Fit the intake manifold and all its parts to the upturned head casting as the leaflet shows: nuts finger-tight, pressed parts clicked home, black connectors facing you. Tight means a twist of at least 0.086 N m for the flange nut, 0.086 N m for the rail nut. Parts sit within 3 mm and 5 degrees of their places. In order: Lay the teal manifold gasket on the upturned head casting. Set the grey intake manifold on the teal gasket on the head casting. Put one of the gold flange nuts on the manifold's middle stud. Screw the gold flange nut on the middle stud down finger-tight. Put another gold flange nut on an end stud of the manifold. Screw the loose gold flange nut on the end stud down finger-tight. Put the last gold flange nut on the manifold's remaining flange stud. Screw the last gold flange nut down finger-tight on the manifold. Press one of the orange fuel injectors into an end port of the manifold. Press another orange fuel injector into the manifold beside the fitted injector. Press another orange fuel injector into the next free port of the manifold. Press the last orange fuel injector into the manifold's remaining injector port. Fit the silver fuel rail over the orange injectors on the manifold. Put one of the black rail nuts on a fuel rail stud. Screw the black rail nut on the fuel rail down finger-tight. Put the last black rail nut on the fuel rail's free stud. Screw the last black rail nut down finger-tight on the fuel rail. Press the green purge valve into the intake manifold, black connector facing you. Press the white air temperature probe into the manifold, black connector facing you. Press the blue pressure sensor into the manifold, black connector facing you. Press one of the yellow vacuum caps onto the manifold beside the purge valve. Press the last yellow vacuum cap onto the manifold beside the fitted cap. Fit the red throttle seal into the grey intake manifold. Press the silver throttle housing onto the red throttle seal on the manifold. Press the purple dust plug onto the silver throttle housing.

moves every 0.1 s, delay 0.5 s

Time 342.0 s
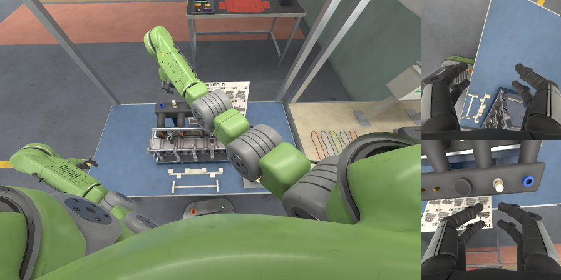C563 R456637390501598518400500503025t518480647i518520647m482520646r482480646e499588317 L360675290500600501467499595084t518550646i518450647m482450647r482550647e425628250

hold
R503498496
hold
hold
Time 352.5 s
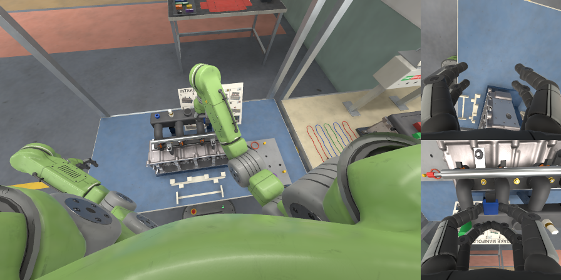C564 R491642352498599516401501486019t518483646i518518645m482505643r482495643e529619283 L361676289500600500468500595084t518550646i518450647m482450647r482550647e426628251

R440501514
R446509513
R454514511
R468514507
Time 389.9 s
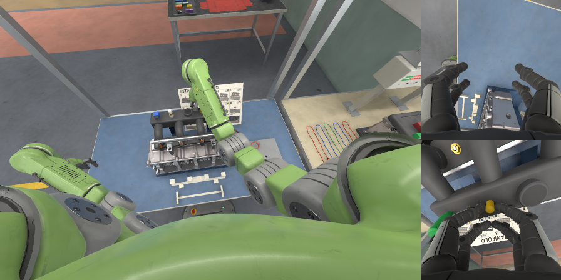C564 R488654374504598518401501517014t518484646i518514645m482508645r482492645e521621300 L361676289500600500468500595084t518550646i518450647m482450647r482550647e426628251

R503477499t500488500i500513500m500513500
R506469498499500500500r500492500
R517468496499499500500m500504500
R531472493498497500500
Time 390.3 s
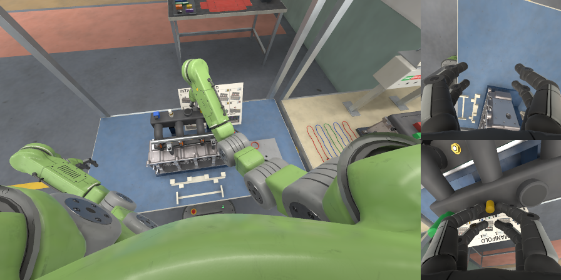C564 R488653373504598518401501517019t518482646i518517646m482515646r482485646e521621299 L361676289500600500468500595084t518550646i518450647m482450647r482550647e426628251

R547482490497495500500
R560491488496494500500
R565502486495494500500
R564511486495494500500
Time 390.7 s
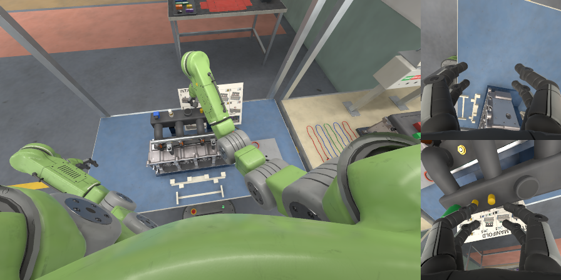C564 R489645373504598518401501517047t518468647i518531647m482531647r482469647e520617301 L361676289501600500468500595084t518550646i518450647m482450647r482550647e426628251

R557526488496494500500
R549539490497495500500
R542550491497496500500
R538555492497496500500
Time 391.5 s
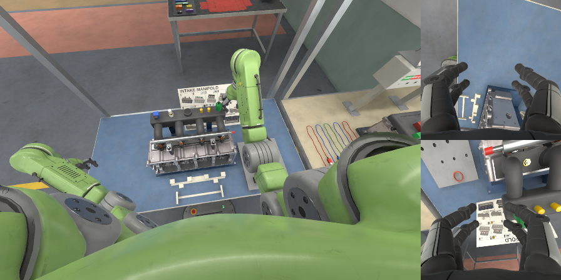C564 R530646365500599510400500502049t518467647i518532646m482532647r482468647e540618291 L360676289501600500467500595084t518550646i518450647m482450647r482550647e426628251

R534559493498497500500
R534559493499497499500
R534559493500497499500
R533558492499496500500
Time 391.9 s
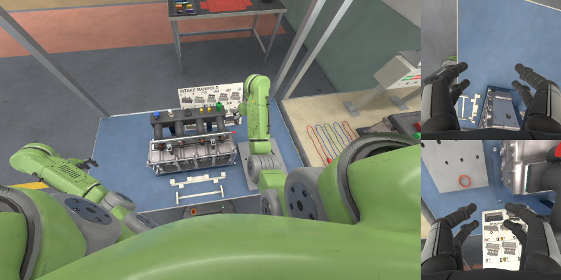C564 R545671362500600506400500497049t518467647i518532646m482532647r482468647e546631284 L361676289501600500468500595084t518550646i518450647m482450647r482550647e426628251

R531554493499497500500
R528548494500497499500
R521535495
R514522496500499499500
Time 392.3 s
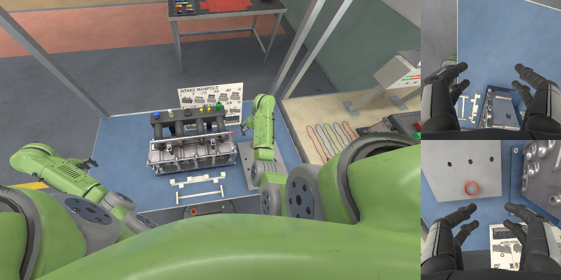C564 R559696360499600502400500492049t518467647i518532646m482532647r482468647e550637281 L360676289500600500468500595084t518550646i518450647m482450647r482550647e426628251

R507511498
R503504499
hold
hold
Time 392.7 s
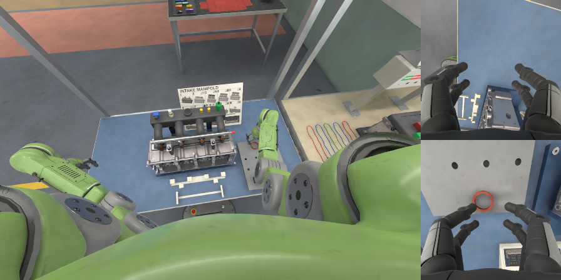C564 R572719357499600500401499487049t518467647i518533646m482532647r482468647e554638284 L360676289500600500468500595084t518550646i518450647m482450647r482550647e426628251

hold
hold
R499500500
hold
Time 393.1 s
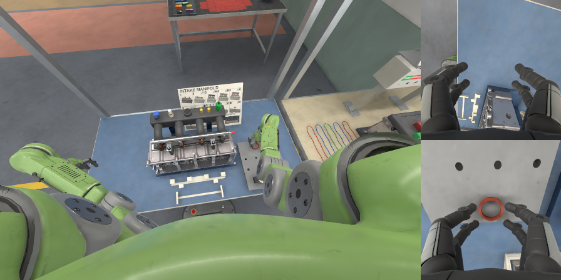C564 R576725356500600500401500486049t518467647i518533646m482532647r482468647e556637286 L360676289500600500468500595084t518550646i518450647m482450647r482550647e426628251

hold
hold
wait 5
R500502500
R500505500500499500500
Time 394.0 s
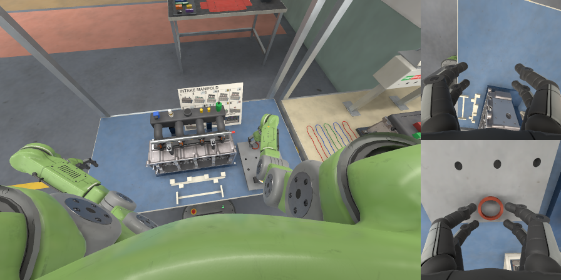C564 R575725356500600500401500486049t518467647i518533646m482532647r482468647e556637286 L360676289500600500468500595084t518550646i518450647m482450647r482550647e426628251

R500509499
R500512498
R500511499501500500500
R500508499
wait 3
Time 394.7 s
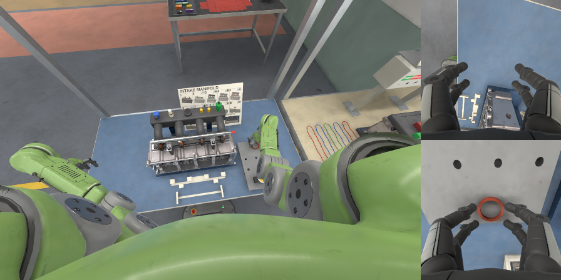C564 R575728356500600500401500486049t518467647i518533646m482532647r482468647e556637287 L360676289500600500468500595084t518550646i518450647m482450647r482550647e426628251

Rt500503500i500498500m500497500r500503500
Rt500508500i500492500m500491500r500509500
Rt500512500i500488500m500488500r500513500
Rt500509500i500488500m500492500r500513500
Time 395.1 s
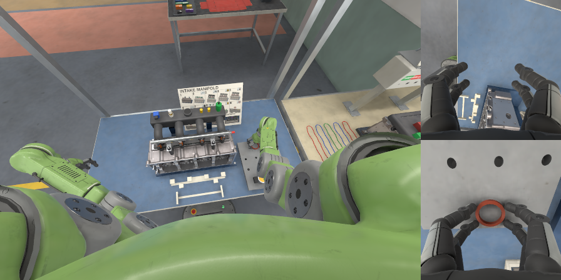C564 R575731356500600500401500486049t518467647i518533646m482532647r482468647e557636288 L360676289500600500468500595084t518550646i518450647m482450647r482550647e426628251

Rt500503499i500495499m500494498r500506498
Rt500507497i500488496m500487495r500512495
Rt500511495i500482493m500481493r500517492
Ri500483494r500517494
Rt500508498i500488497m500488497r500513497
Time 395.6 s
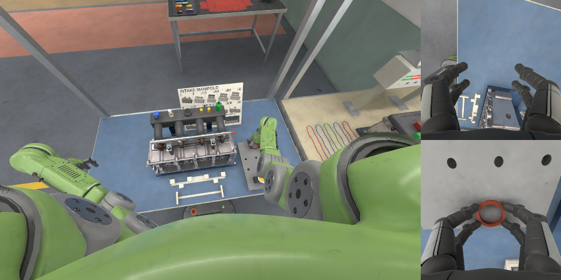C564 R575731356500600500401500486041t518472647i518529647m482528647r482473648e557636288 L360676289500600500468500595084t518550646i518450647m482450647r482550647e426628251

Rt500501500i500493499m500494499r500507498
Rt500503500i500492498m500492498r500509498
Rt500504499i500491498m500491498r500510497
R500497498t500505499i500489497m500490497r500512497
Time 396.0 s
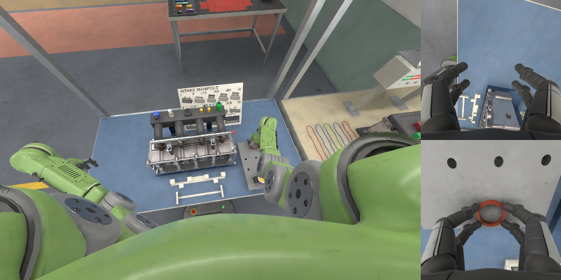C564 R575731356500600500401500486039t519473646i518528646m482526646r482474647e557636288 L360676289500600500468500595084t518550646i518450647m482450647r482550647e426628251

R499490498i500488496m500488496r500513496
R495477500t499507498i500487496m500487496r500515495
R488465501
R480455501i500487496
R473449502
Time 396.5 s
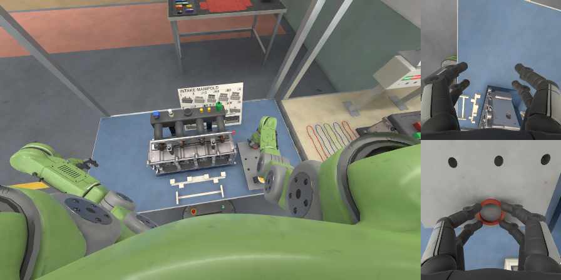C564 R575730357500600501401500486033t519477645i518526646m482524646r482476646e557636288 L361676289500600500468500595084t518550646i518450647m482450647r482550647e426628251

R468446503
R466444503
R466444503
R466444504
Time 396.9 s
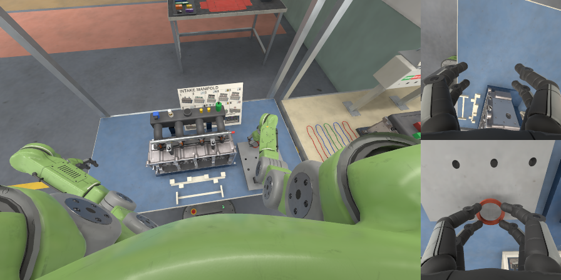C564 R572722356500600501401500486032t519477646i518525646m482523645r482476646e554638284 L360676289500600500468500595084t518550646i518450647m482450647r482550647e425628251

R466444504
R465444503
R465444503
R465444503
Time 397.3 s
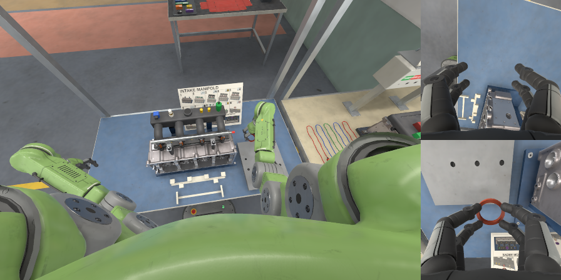C564 R560700358501600501401501486033t519477646i518525646m482523645r482476646e550637280 L360676289500600500468500595084t518550646i518450647m482450647r482550647e426628251

R465444503
R464445504
R462448504
R459452503499500501500
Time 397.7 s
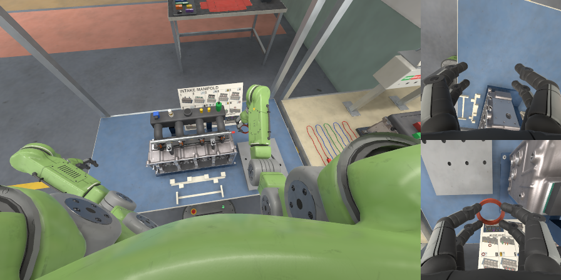C564 R546677359500600501401501486033t519477646i518525646m482523645r482476646e546632283 L360676289500600500468500595084t518550646i518450647m482450647r482550647e426628251

R453461503
R448473504
R443489505
R441502506
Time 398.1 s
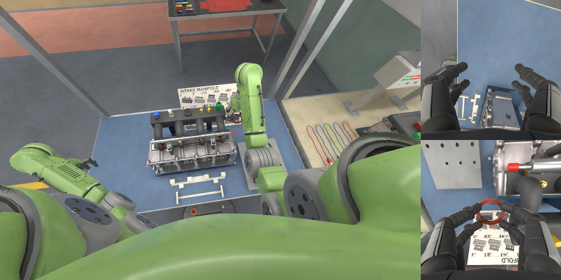C564 R531654361500600501401501486033t519477646i518525646m482523645r482476646e541620289 L361676289500600500468500595084t518550646i518450647m482450647r482550647e426628251

R440513506
R442519505500500501500
R447521504
R455519503
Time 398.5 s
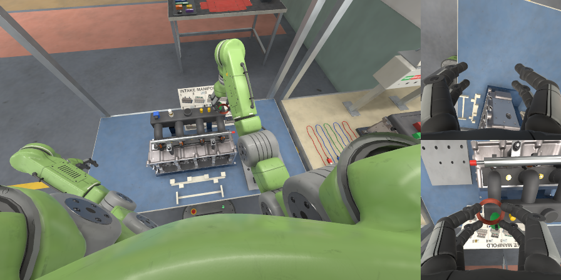C564 R511638363500600500401500486033t519477646i518525646m482523645r482476646e533603294 L360676289500600500468500595084t518550646i518450647m482450647r482550647e426628251

R468514501
R481508501
R492504500
hold
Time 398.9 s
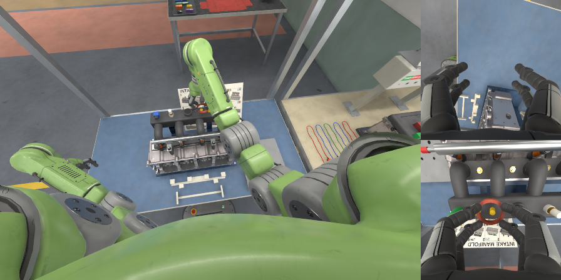C564 R486642365501600499401501486033t519477646i518525646m482523645r482476646e520605302 L361676289500600500468500595084t518550646i518450647m482450647r482550647e426628251

R501500499
hold
hold
hold
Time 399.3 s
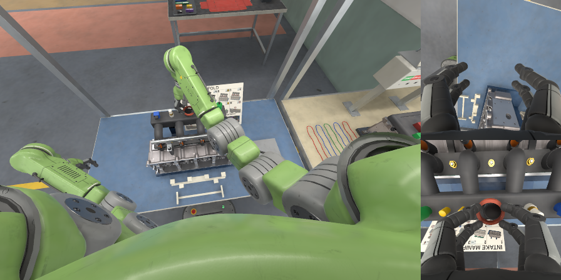C564 R471648366501600499401500486033t519476646i518525646m482523645r482476646e512607305 L361676289500600500468500595084t518550646i518450647m482450647r482550647e427628250

R502499499
R503499498
hold
hold
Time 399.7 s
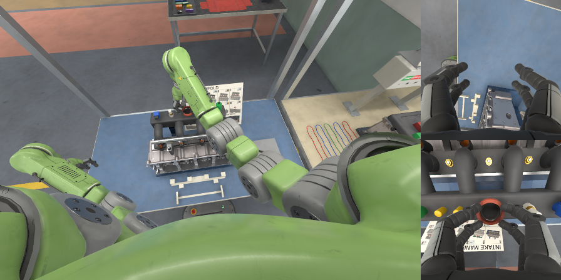C564 R470649367500600499401500486033t519476646i518525646m482523645r482476646e511608305 L361676289500600500468500595084t518550646i518450647m482450647r482550647e426628251

hold
hold
hold
hold
hold
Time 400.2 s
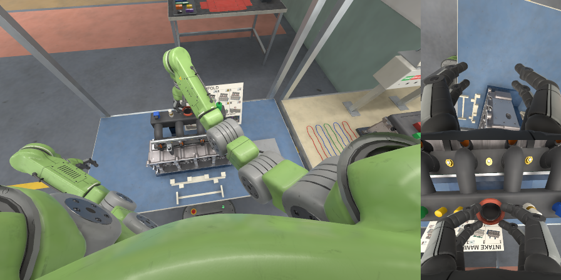C564 R470648366500600500401500486033t519477646i518525646m482523646r482476646e512608305 L361676289500600500468500595084t518550646i518450647m482450647r482550647e426628251

hold
R501499499501500500500
R501499500
R501501500502500499500
R501504500
R501508499
R501510499
R501509499
R502506499
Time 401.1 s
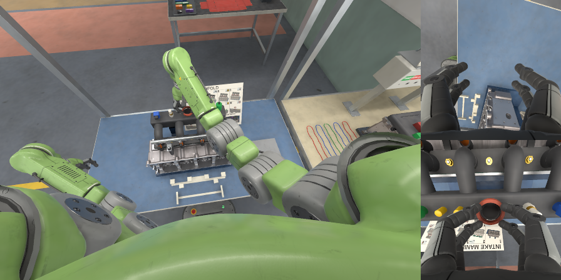C564 R470649367500600500401500486033t519477646i518525646m482523646r482476646e512608305 L361676289500600500468500595084t518550646i518450647m482450647r482550647e426628251

Rt500504499i500491498m500492498r500510497
Rt500498500i500499500m500501500r500501499
R501500499t500493501i500505501m500507501r500494501
Rt500493501i500506501m500508501r500493501
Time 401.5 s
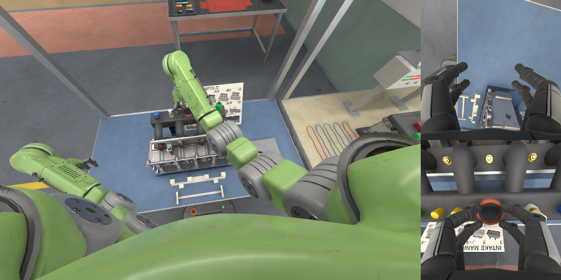C564 R470652367501600502401501486033t519477646i518525646m482523646r482476646e512610304 L361676289501600500468500595084t518550646i518450647m482450647r482550647e426628251

hold
Ri500502500
Rm500501500r500499500
hold
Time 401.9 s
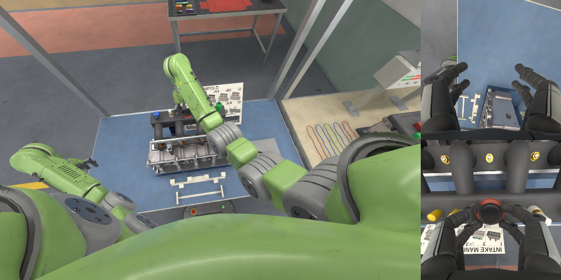C564 R470653367501600502401501486033t519476646i518525646m482523646r482476646e512611304 L361676289500600500468500595084t518550646i518450647m482450647r482550647e426628251

hold
R501494499t500494500i500506500m500506500r500495500
R503487499501501500500t500493500i500507500r500494500
R511480498503503501500
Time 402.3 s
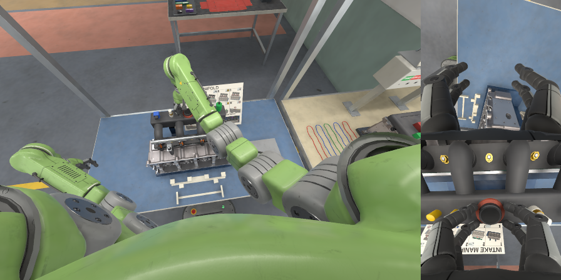C564 R470654367501600502401501486045t519470647i518530647m482531647r482469647e512611304 L361676289500600500468500595084t518550646i518450647m482450647r482550647e426628251

R523475497504506502500
R538474495507511503500i500501500
R551476492509515504500m500501500
R560482489509518505500
R563489487508520505500
R562499484507520505500
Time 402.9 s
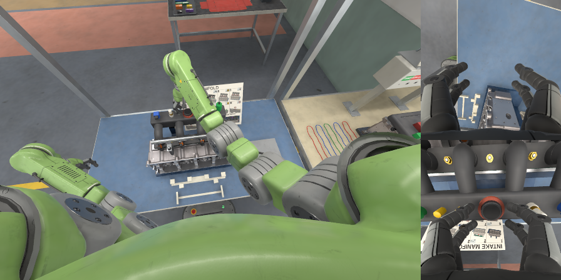C564 R472649367500600504401501488057t519463647i518536647m482536646r482464647e513610303 L361676289501600500468500595084t518550646i518450647m482450647r482550647e426628250

R560507482505520506500
R558514479504520506500
R556520476502520506500
R554524474501520505500
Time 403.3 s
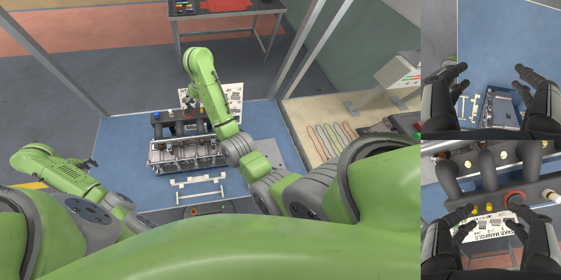C564 R490639365495599516400494507058t519463647i518537647m482537646r482464647e524616295 L361676289501600500468500595084t518550646i518450647m482450647r482550647e426628251

R552526472499519505500
R548529470498519505500
R544533469497518504500
R540539469496517503500
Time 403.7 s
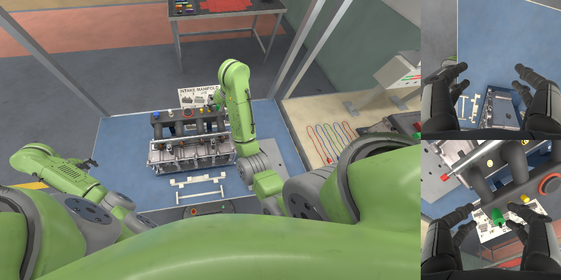C564 R515641358492596527407483534058t519463647i518537647m482537646r482464647e538627282 L360676289501600500468500595084t518550646i518450647m482450647r482550647e426628251

R536543469495515503500
R533547469495514503500
R530548470495514502500
R528549468494514501500
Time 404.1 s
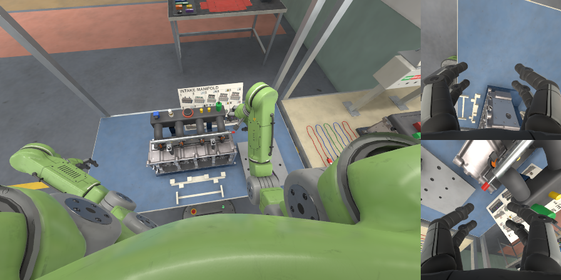C564 R536651347492595529422476557058t519463647i518537647m482537646r482464647e545637267 L360676289501600500468500595084t518550646i518450647m482450647r482550647e426628251

R528549467494514501500
R527549466493514500500
R526549465493514500500
R525549463492514499500
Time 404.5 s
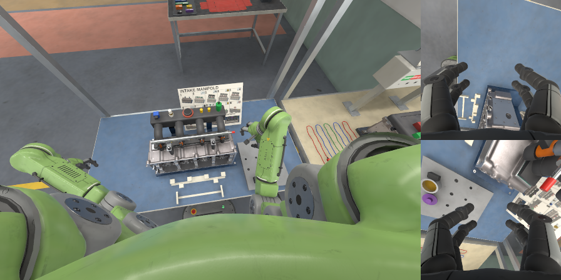C564 R551669335493596525438476575058t519463647i518537647m482537646r482464647e546643251 L360676289501600500468500595084t518550646i518450647m482450647r482550647e426628251

R524548462492514499500
R522545464492513498500
R519539467492512497500
R513528476494508497500
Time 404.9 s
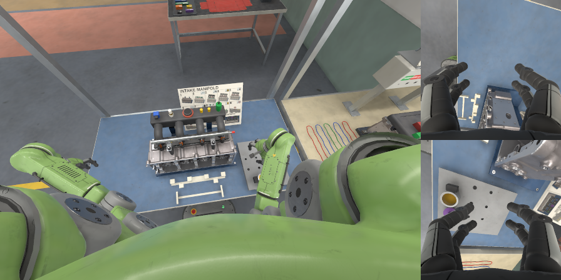C564 R563690321495598518455482588058t519463647i518537647m482537646r482464647e542644239 L360676289500600500468500595084t518550646i518450647m482450647r482550647e426628251

R508517485496505498500
R505509492
hold
Re502494502
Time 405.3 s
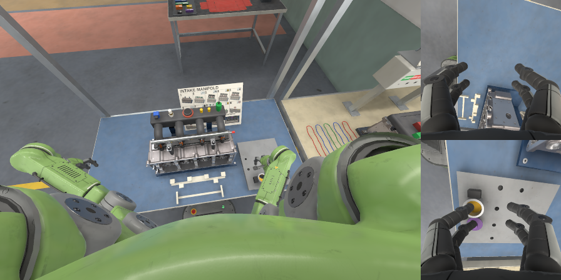C564 R572710306498600507474493596058t519463647i518537647m482537646r482464647e537643234 L360676289500600500468500595084t518550646i518450647m482450647r482550647e426628251

hold
hold
hold
hold
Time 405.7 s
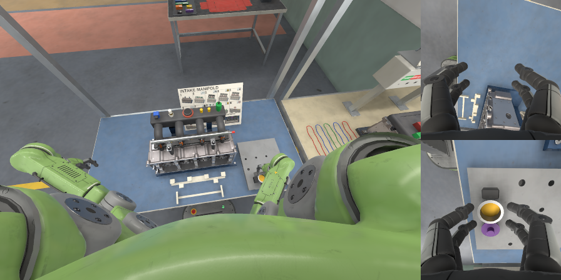C564 R576719298500600501482499598058t519463647i518537647m482537646r482464647e535643234 L360676289500600500468500595084t518550646i518450647m482450647r482550647e426628251

R500500500
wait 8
R501503499500501500500
R501506500499502500500
R501510500499503500500
R502513500
R502512499
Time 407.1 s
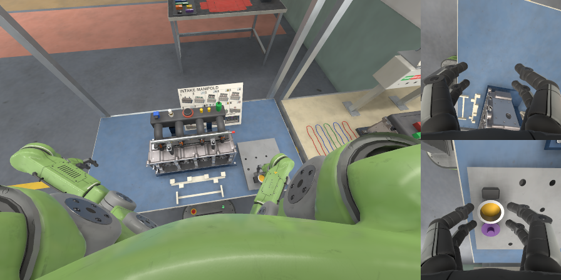C564 R576719299501600501482499598058t519463647i518537647m482537646r482464647e535643234 L360676289500600500468500595084t518550646i518450647m482450647r482550647e426628251

R501509499
R500504499
hold
hold
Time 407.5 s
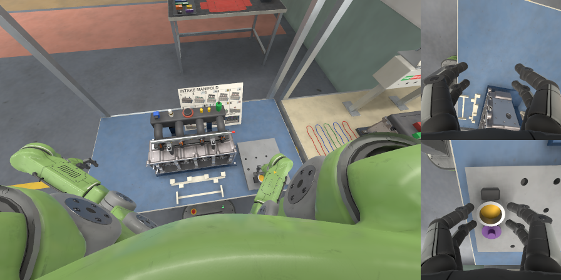C564 R577722299501600499485501599058t519463647i518537647m482537646r482464647e536643235 L360676289500600500468500595084t518550646i518450647m482450647r482550647e426628251

Rt500503500i500497500m500497500r500503500
Rt500508500i500492500m500492500r500509500
Rt500512500i500488500m500488500r500512500
Rt500512500i500488500m500488500r500512500
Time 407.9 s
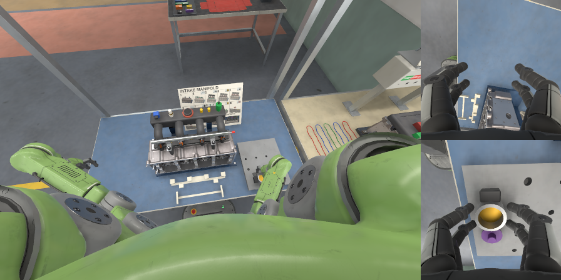C564 R577725299501600499485501599058t519463647i518537647m482537646r482464647e536644236 L360676289500600500468500595084t518550646i518450647m482450647r482550647e426628251

Rt500502499i500497499m500497499r500504499
Rt500514495i500479493m500480493r500521492
Rt500527489i500462483m500463483r500537482
Rt500530487i500458479m500460480r500541479
Rt499531486i500455476m500458478r500543477
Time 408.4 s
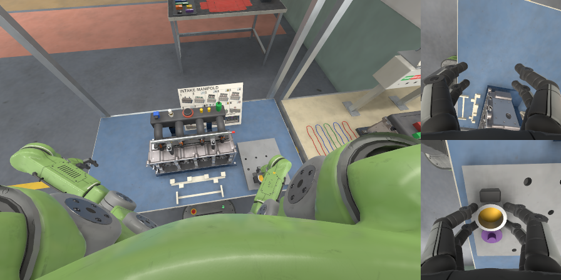C564 R577725299501600500485500599043t519471647i518530647m482529647r482472647e536644236 L360676289500600500468500595084t518550646i518450647m482450647r482550647e426628251

Rt499525490i500462483m500465485r500535484
Rt499520493i500468487m500471489r500530488
hold
Rm500470488
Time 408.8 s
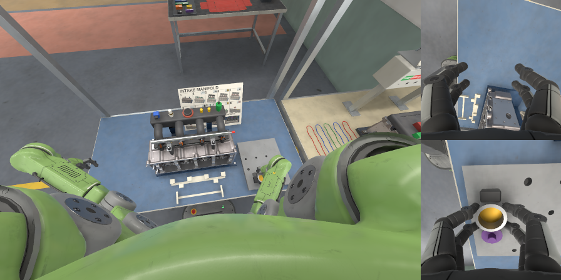C564 R577725298501600500485501599038t520474646i518528646m482526645r482475646e536644236 L360676289500600500468500595084t518550646i518450647m482450647r482550647e426628251

hold
R500494500
R500486501501500501500
R498474505502498501500
R494463512503496501500
R489454522505492501500t498524490i501463483m501466485r501535484
R484449528507489502500t498527488i501459480m501462482r501539481
R481447533508488502500t499530486i501455476m501458478r501542477
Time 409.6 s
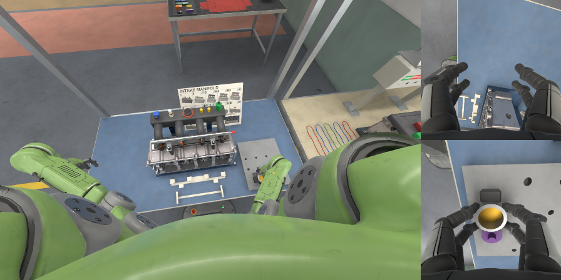C564 R577725299501600500485500599038t520474646i518528646m482526645r482475646e536644236 L360676289500600500468500595084t518550646i518450647m482450647r482550647e426628251

R479446534508487502500i501456477r501542478
R477445534508486501500i501456477r501542478
R477446533507486501500m501458479r501542478
R476446532507486501500
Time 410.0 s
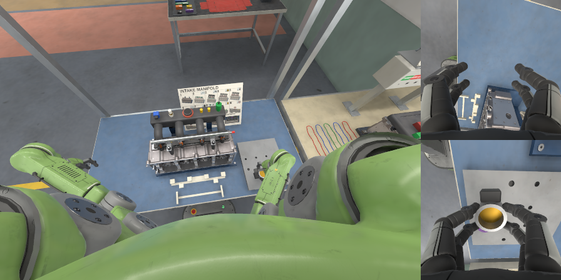C564 R574710304500600504479496598038t520474646i518528646m482526645r482475646e536643234 L360676289500600500468500595084t518550646i518450647m482450647r482550647e426628251

R475446530506487500500
R474445529506487499500
R473445529505486499500
R471448529505485499500
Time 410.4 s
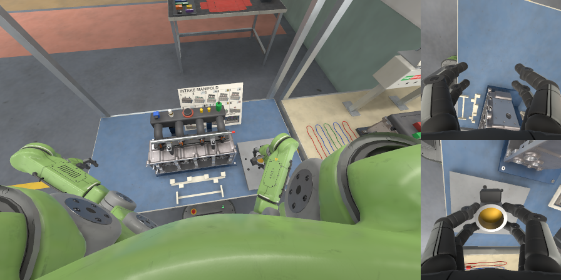C564 R565688318497599515461485591037t520475645i518527646m482526645r482475645e541643238 L360676289500600500468500595084t518550646i518450647m482450647r482550647e426628251

R468453529505485498500
R463460529504484497500t498529487i501455476m501458478r501542478
R458466530503482496500
R454470530502481495500i501455476m501458478r501542478
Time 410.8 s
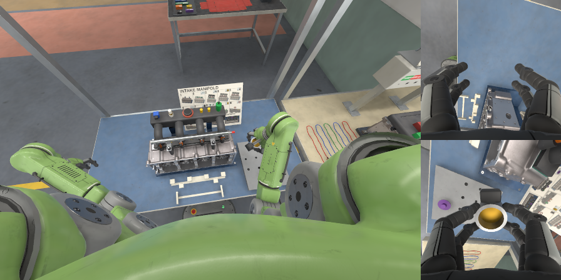C564 R554666331494597523445478580037t520475645i518527646m482526645r482475645e546642250 L360676289500600500468500595084t518550646i518450647m482450647r482550647e426628251

R451473528501480495500i501455476m501458478r501542478
R448476526500480495500i501455476m501458478r501542478
R446479524499480495500i501455476m501458478r501542478
R444486521497479495500i501455476m501458478r501542478
